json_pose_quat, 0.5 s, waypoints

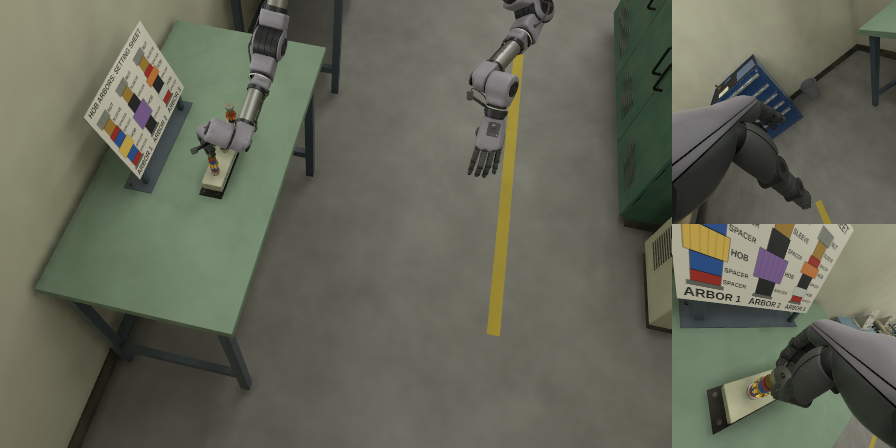R 498 -395 168, 0 -1 -100, -72 -69 0, 23, tips 13 25 125, 22 64 125, 5 64 126, -12 43 56, -28 40 50. L 408 432 305, 0 0 -100, -100 0 0, 96, tips 15 12 123, 26 -105 124, 5 -106 125, -16 -106 122, -40 -102 103. Base. Camera 1511 224 1677, -49 -9 -87, -23 97 3
{"right": {"position": [0.498, -0.395, 0.168], "rotation": [0.002, 0.919, -0.393, 0.003], "gripper": 0.023, "thumb": [0.013, 0.025, 0.125], "index": [0.022, 0.064, 0.125], "middle": [0.005, 0.064, 0.126], "ring": [-0.012, 0.043, 0.056], "little": [-0.028, 0.040, 0.050]}, "left": {"position": [0.408, 0.432, 0.305], "rotation": [0.001, -0.707, 0.707, 0.000], "gripper": 0.096, "thumb": [0.015, 0.012, 0.123], "index": [0.026, -0.105, 0.124], "middle": [0.005, -0.106, 0.125], "ring": [-0.016, -0.106, 0.122], "little": [-0.040, -0.102, 0.103]}, "base": [0.000, 0.000, 0.000]}

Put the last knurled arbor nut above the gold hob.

{"right": {"position": [0.498, -0.394, 0.167], "rotation": [0.002, 0.924, -0.383, 0.000], "gripper": 0.040, "thumb": [0.015, 0.018, 0.125], "index": [0.023, 0.073, 0.125], "middle": [0.005, 0.074, 0.126], "ring": [-0.012, 0.042, 0.060], "little": [-0.028, 0.039, 0.054]}}
